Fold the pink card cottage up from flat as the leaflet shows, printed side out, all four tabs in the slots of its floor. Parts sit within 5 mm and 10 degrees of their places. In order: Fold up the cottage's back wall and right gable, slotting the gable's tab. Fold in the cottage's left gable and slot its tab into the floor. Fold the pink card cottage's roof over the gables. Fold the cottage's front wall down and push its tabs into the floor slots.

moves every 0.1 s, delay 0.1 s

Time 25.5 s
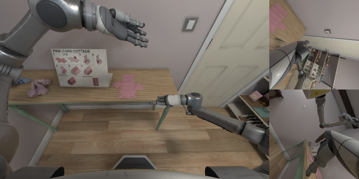C549 R539638340429562532430437466074t509490633i516612634m507547580r489543571e638600267 L512515336595471491471422444040t530395601i529345605m505334610r481344605e383550315 E500549

L506482519437506459500e512533505
L499489536433504459500e511533503
L494501553429502459500
L490518566428499460500
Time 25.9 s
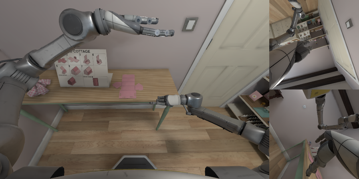C549 R539638340429562532430437466074t509490633i516612634m507547580r489543571e637599267 L513507350563432538422442524040t530395601i529345605m505334610r481344605e387560318 E500549

L487540573427497460500
L484562574428493460500
L483582569430488462500e515535498
L483599558433484464500e515531497
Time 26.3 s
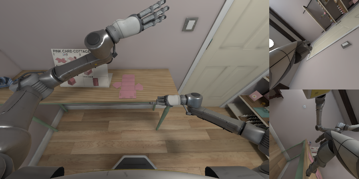C549 R539638340429562532430437466074t509490633i516612634m507547580r489543571e637599267 L506530385528484595412535532040t530395601i529345605m505334610r481344605e393575318 E500549

L483609543438481468500e514529496
L482615527442478472500e514527495
L481616512447475477500e513525495
L482609498454473482500e513521495
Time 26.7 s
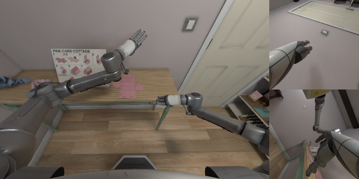C549 R539638340429562532430437466074t509490633i516612634m507547580r489543571e638599267 L498581401512561579441568456040t530395601i529345605m505334610r481344605e399587316 E500549

L481600487459473487500e512518496
L480587480465474492500e509515496
L480574477471477495500e508512497
L482559477477480498500e506509497
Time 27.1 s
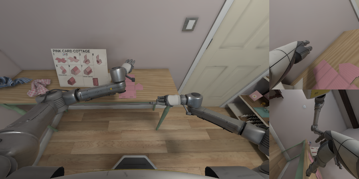C549 R539638340429562532430437466074t509490633i516612634m507547580r489543571e637599267 L490624394505593536479536409040t530395601i529345605m505334610r481344605e403596313 E500549

L485545479483484500500e506507498
L489530484488489501500e505505499
L493517490493494501500e504502500
L496506495497497501500
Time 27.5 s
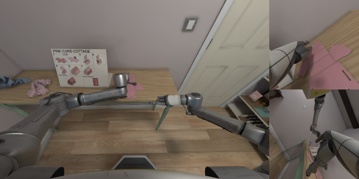C549 R539638340429562532430437466074t509490633i516612634m507547580r489543571e637599267 L484642386501599514500514401040t530395601i529345605m505334610r481344605e404600312 E500549

L498500498
hold
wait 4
L499498498
hold
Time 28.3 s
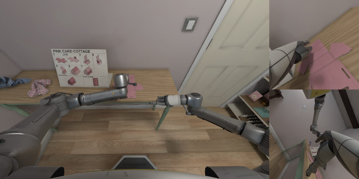C549 R539638340429562532430437466074t509490633i516612634m507547580r489543571e637599267 L484643385500599512501512401040t530395601i529345605m505334610r481344605e405600312 E500549

hold
hold
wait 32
L499510500
L499521500
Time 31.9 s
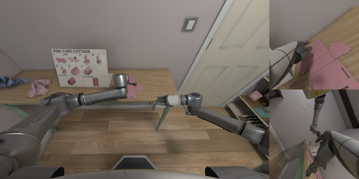C549 R539638340429562532430437466074t509490633i516612634m507547580r489543571e637599267 L484643385500599512501512401040t530395601i529345605m505334610r481344605e405600312 E500549

L499525499
L500524499
L500518499500501500500
L500511499
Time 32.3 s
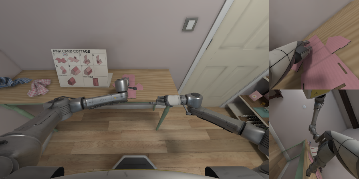C549 R539638340429562532430437466074t509490633i516612634m507547580r489543571e637599267 L484654385500599512501512401040t530395601i529345605m505334610r481344605e407605309 E500549

L499507499e500501500
L500505498
R499499499 L503503493
L507502486
